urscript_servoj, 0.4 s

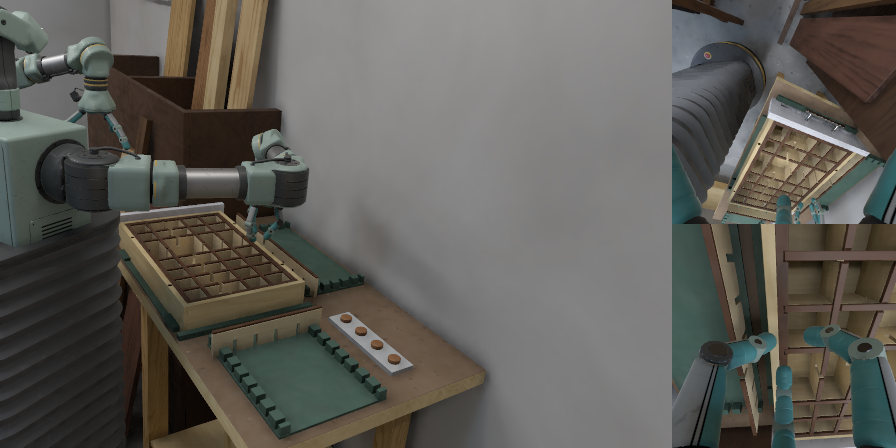R joints 89 49 -89 94 -124 111 69, 514 -289 108, -5 3 -100, -50 86 5, 36, tips 0 -17 146, 26 15 146, -27 15 146. L joints 101 43 -75 109 -127 138 44, 445 210 265, 0 0 -100, 89 45 0, 142, tips 0 109 127, 95 -55 129, -95 -55 129. Torso joints 390. Base. Camera -691 -1046 715, 85 38 -37, 44 -89 11
servoj([1.5567, 0.8515, -1.5531, 1.6455, -2.1603, 1.9355, 1.2077]) # right
rq_move(190) # right
set_thumb([0.000, -0.017, 0.146]) # right
set_index([0.026, 0.015, 0.146]) # right
set_middle([-0.027, 0.015, 0.146]) # right
servoj([1.7571, 0.7549, -1.3083, 1.9064, -2.2207, 2.4064, 0.7615]) # left
rq_move(0) # left
set_thumb([0.000, 0.109, 0.127]) # left
set_index([0.095, -0.055, 0.129]) # left
set_middle([-0.095, -0.055, 0.129]) # left
set_torso([0.390])
set_base([0.000, 0.000, 0.0000])

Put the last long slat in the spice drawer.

servoj([1.5935, 0.7329, -1.6220, 1.3893, -2.1065, 1.8964, 0.7508]) # right
set_thumb([0.000, -0.018, 0.146]) # right
set_index([0.027, 0.015, 0.146]) # right
set_middle([-0.026, 0.015, 0.146]) # right
servoj([1.7570, 0.7553, -1.3076, 1.9072, -2.2202, 2.4065, 0.7620]) # left
set_index([0.096, -0.055, 0.128]) # left
set_middle([-0.096, -0.055, 0.128]) # left
set_base([0.000, 0.000, -0.0001])
